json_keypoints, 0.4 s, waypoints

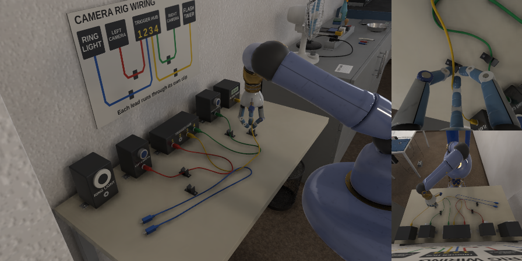R 535 -191 830, 0 0 -100, 100 -6 0, 12, tips 0 -14 147, 12 7 146, -12 7 146. Base. Camera 72 730 1456, 53 -66 -54, -80 -60 -5
{"arm": {"points": [535.0, -191.5, 950.5, 519.0, -190.6, 830.5, 550.6, -192.3, 830.5], "thumb": [0.0, -14.4, 146.7], "index": [11.7, 6.8, 146.3], "middle": [-11.6, 6.8, 146.2]}, "base": [0.0, 0.0, 0.000]}

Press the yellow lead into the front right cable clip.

{"arm": {"points": [538.9, -189.3, 946.5, 510.8, -175.4, 826.5, 566.8, -202.7, 826.4], "thumb": [0.0, -29.2, 146.3], "index": [24.7, 13.8, 146.3], "middle": [-24.7, 14.4, 146.6]}, "base": [0.2, 0.0, 0.000]}
